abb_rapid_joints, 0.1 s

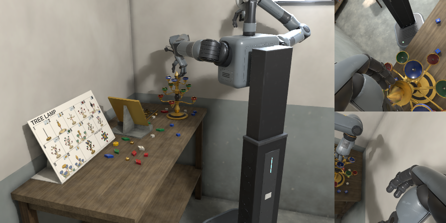R joints 26 94 27 128 104 -97 40, 422 -291 642, 0 1 -100, 99 16 1, 58, tips 17 10 123, 27 84 124, 6 84 124, -13 40 66. L joints 85 16 -63 42 92 -94 -115, 685 31 324, 42 11 -90, 82 39 42, 42, tips 16 -18 124, 26 -75 125, 6 -76 125, -13 -40 66. Torso joints 829. Base. Camera -1132 1181 810, 81 -48 -34, -51 -86 -2
T_ROB_R: MoveAbsJ [25.7,93.8,27.4,127.7,104.1,-97.3,40.2], vmax, fine, tool0;
T_ROB_R: g_MoveTo 57.5;
T_ROB_R: Set_thumb [17.0,9.7,123.4];
T_ROB_R: Set_index [26.9,83.5,124.5];
T_ROB_R: Set_middle [5.6,84.0,124.2];
T_ROB_R: Set_ring [-13.1,40.1,66.2];
T_ROB_L: MoveAbsJ [84.8,16.2,-62.8,42.0,91.6,-93.9,-115.3], vmax, fine, tool0;
T_ROB_L: g_MoveTo 41.5;
T_ROB_L: Set_thumb [16.5,-17.6,123.8];
T_ROB_L: Set_index [26.1,-75.3,125.2];
T_ROB_L: Set_middle [5.6,-76.0,124.9];
T_ROB_L: Set_ring [-13.1,-40.4,66.5];
Set_torso [828.6];
Set_base [0.0,0.0,0.0];

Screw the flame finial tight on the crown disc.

T_ROB_R: g_MoveTo 57.3;
T_ROB_R: Set_thumb [16.9,10.4,123.4];
T_ROB_R: Set_index [27.1,83.0,124.4];
T_ROB_R: Set_middle [5.6,84.1,124.2];
T_ROB_R: Set_ring [-13.2,39.9,65.8];
T_ROB_L: MoveAbsJ [83.1,17.7,-61.2,45.5,88.9,-88.3,-85.6], vmax, fine, tool0;
T_ROB_L: g_MoveTo 41.3;
T_ROB_L: Set_thumb [16.4,-17.7,123.9];
T_ROB_L: Set_index [25.7,-75.3,125.2];
T_ROB_L: Set_middle [5.6,-75.9,124.9];
T_ROB_L: Set_ring [-13.3,-40.7,66.1];
Set_base [0.0,0.1,0.0];
